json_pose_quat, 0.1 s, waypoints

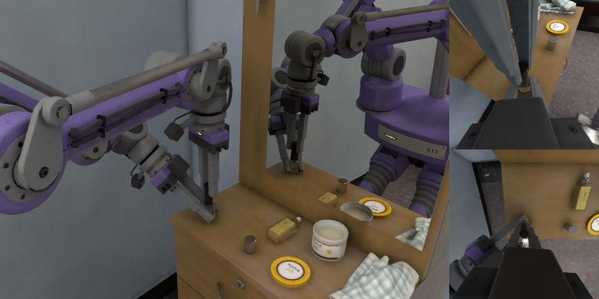R 575 43 75, 1 0 -100, -8 -100 0, 17. L 575 40 15, 39 -64 -67, -85 -52 0, 23. Camera 89 -519 546, 61 65 -46, 73 -68 1
{"right": {"position": [0.575, 0.043, 0.075], "rotation": [0.001, -0.999, 0.041, -0.005], "gripper": 0.017}, "left": {"position": [0.575, 0.040, 0.015], "rotation": [0.199, 0.796, -0.448, 0.356], "gripper": 0.023}}

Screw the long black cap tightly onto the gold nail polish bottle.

{"right": {"position": [0.574, 0.041, 0.073], "rotation": [0.004, -0.886, 0.463, -0.008], "gripper": 0.000}, "left": {"position": [0.575, 0.040, 0.016], "rotation": [0.197, 0.796, -0.448, 0.356], "gripper": 0.000}}
